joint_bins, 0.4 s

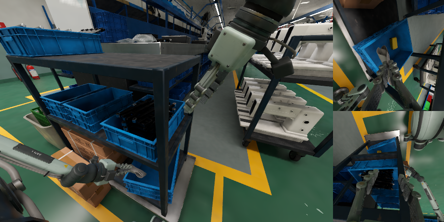R joints 112 25 -76 109 -71 81 -161, 431 78 777, 14 39 -91, -94 33 0, 61. L joints -9 99 -56 130 -37 -31 35, 371 366 363, 67 -14 -73, 74 -2 68, 4. Torso joints 24. Camera 149 39 908, 78 37 -51, 43 -90 0

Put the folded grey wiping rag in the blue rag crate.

128 128 128 128 128 128 128 134 131 60 142 113 165 84 33 1 128
